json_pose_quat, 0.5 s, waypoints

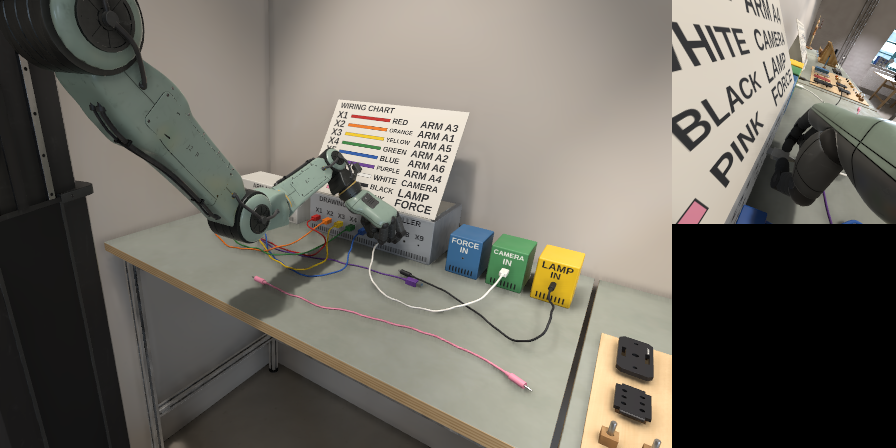R 380 622 45, 16 28 -95, 93 -37 5, 4, tips 23 40 129, 25 70 130, 8 54 75, -14 52 67. Base. Camera 514 -430 493, -24 90 -36, 96 27 4
{"arm": {"position": [0.380, 0.622, 0.045], "rotation": [0.069, -0.815, -0.556, -0.148], "gripper": 0.004, "thumb": [0.023, 0.040, 0.129], "index": [0.025, 0.070, 0.130], "middle": [0.008, 0.054, 0.075], "ring": [-0.014, 0.052, 0.067]}, "base": [0.000, 0.000, 0.000]}

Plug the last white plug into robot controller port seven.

{"arm": {"position": [0.381, 0.625, 0.046], "rotation": [0.069, -0.817, -0.553, -0.148], "gripper": 0.000, "thumb": [0.025, 0.053, 0.123], "index": [0.027, 0.057, 0.123], "ring": [-0.014, 0.051, 0.068]}}
